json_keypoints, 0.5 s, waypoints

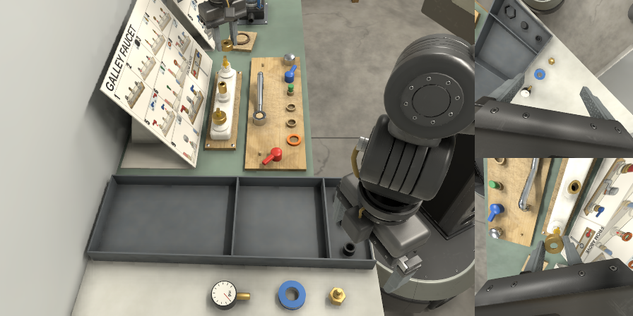R 529 -422 145, 0 0 -100, 100 5 0, 35. L 602 250 239, 0 0 -100, 0 100 0, 110. Camera 838 406 761, -22 -58 -78, -90 42 -7
{"right": {"points": [528.9, -422.1, 264.9, 501.1, -423.0, 144.9, 556.3, -420.3, 144.8]}, "left": {"points": [602.4, 250.5, 358.6, 602.5, 315.5, 238.6, 602.5, 185.5, 238.7]}}

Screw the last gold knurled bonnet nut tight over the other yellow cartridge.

{"right": {"points": [536.8, -423.9, 229.9, 512.8, -425.4, 109.8, 561.9, -421.4, 110.0]}, "left": {"points": [602.4, 250.4, 358.7, 602.3, 315.4, 238.7, 602.5, 185.4, 238.7]}}
